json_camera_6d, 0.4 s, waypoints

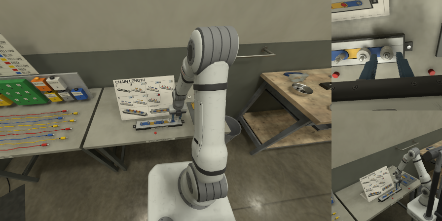R 77 52 813, 0 64 77, 99 -10 8, 37. Base. Camera 1580, 0 -64 -77
{"arm": {"position": [0.077, 0.052, 0.813], "rotation": [-0.124, -0.764, 0.633, 0.992, -0.095, 0.079], "gripper": 0.037}, "base": [0.000, 0.000, 0.000]}

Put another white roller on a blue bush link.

{"arm": {"position": [0.091, 0.004, 0.802], "rotation": [-0.123, -0.758, 0.640, 0.992, -0.094, 0.080], "gripper": 0.046}, "base": [0.000, 0.000, 0.000]}
